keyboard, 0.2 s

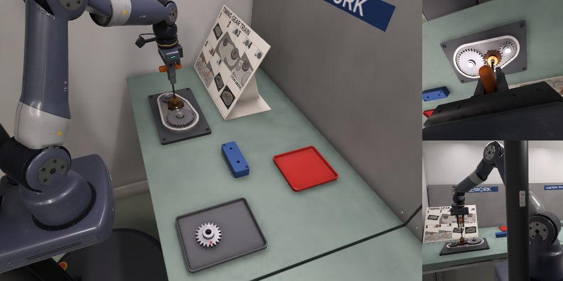R -148 518 853, 0 100 0, -37 0 93, 17. Base. Camera 664, -1 69 72, 100 2 0

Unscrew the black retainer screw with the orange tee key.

> f1 s1 e21 x17
